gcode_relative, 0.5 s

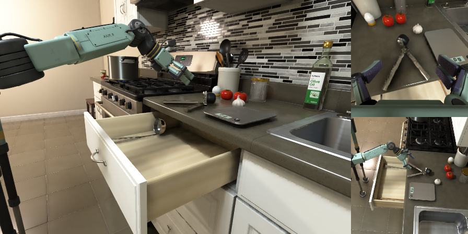R 358 809 301, 17 76 -63, 98 -22 0, 120. Camera 968 348 363, -79 55 -28, 57 82 4

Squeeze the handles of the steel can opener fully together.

G91 G1 X8.1 Y50.0 Z-52.2 A-1.7 B-2.5 C1.0 S120.0
